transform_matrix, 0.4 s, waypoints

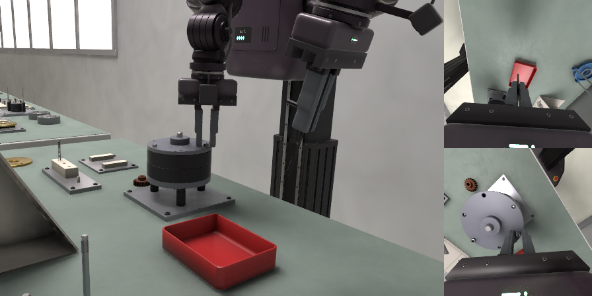R 377 128 134, 0 0 -100, -82 58 0, 16. L 460 428 223, 4 -26 -97, 99 14 0, 5. Base. Camera 855 725 293, -64 -74 -22, -76 65 4
right matrix: -0.577 -0.817 -0.005 0.377 -0.817 0.577 -0.003 0.128 0.005 0.002 -1.000 0.134; gripper: 0.016
left matrix: -0.139 0.990 0.036 0.460 0.956 0.144 -0.257 0.428 -0.260 -0.001 -0.966 0.223; gripper: 0.005
base: 0.000 0.000 0.000

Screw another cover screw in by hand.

right matrix: 0.273 -0.962 -0.006 0.378 -0.962 -0.273 0.000 0.127 -0.001 0.006 -1.000 0.133
left matrix: -0.139 0.990 0.036 0.460 0.956 0.144 -0.257 0.428 -0.259 -0.002 -0.966 0.222; gripper: 0.000
